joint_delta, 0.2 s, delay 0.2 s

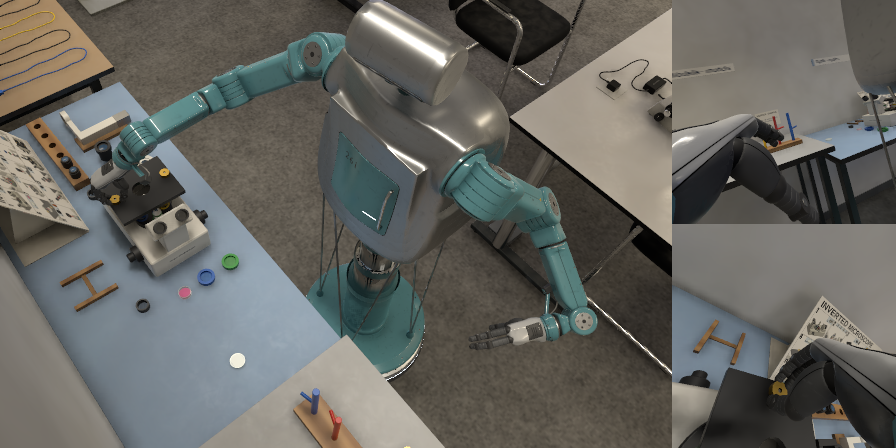R joints 32 44 -23 75 28 -61 36, 551 -473 177, 0 0 -100, 90 -44 0, 18, tips 16 30 124, 21 63 125, 4 63 125. L joints -46 4 59 82 123 -94 -88, 45 399 150, 46 -58 -67, -83 -1 -55, 96, tips 15 12 123, 21 -106 124, 4 -106 125. Torso joints 422. Base. Camera 735 543 1471, -39 -39 -84, -77 64 6

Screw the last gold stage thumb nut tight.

R503487503502462474551485t501524492i499484495m501491497 B500500500
